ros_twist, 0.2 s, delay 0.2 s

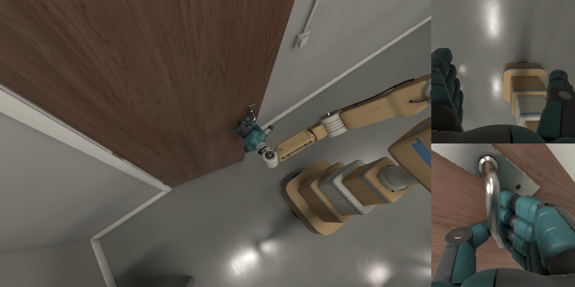R 455 -668 958, -11 -95 -29, -53 30 -79, 0, tips 0 -12 179, 43 3 182, 14 3 182, -14 3 182, -43 3 182. L 654 241 995, 0 0 -100, 0 -100 0, 156, tips 0 97 180, 43 -93 183, 14 -93 183, -14 -93 183, -43 -93 183. Camera 826 -313 1934, -17 -33 -93, -83 56 -4

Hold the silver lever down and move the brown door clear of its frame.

right_twist: {linear: {x: 0.071, y: 0.080, z: 0.061}, angular: {x: -0.18, y: -0.67, z: -0.16}}
right_gripper: {position: 0.000}
right_thumb: {thumb_x: 0.000, thumb_y: 0.000, thumb_z: 0.000}
right_index: {index_x: 0.000, index_y: 0.000, index_z: 0.000}
right_middle: {middle_x: 0.000, middle_y: 0.000, middle_z: 0.000}
right_ring: {ring_x: 0.000, ring_y: 0.000, ring_z: 0.000}
right_little: {little_x: 0.000, little_y: 0.000, little_z: 0.000}
left_twist: {linear: {x: -0.002, y: -0.001, z: 0.002}, angular: {x: 0.00, y: 0.00, z: 0.00}}
left_gripper: {position: 0.156}
left_thumb: {thumb_x: 0.000, thumb_y: 0.000, thumb_z: 0.000}
left_index: {index_x: 0.000, index_y: 0.000, index_z: 0.000}
left_middle: {middle_x: 0.000, middle_y: 0.000, middle_z: 0.000}
left_ring: {ring_x: 0.000, ring_y: 0.000, ring_z: 0.000}
left_little: {little_x: 0.000, little_y: 0.000, little_z: 0.000}
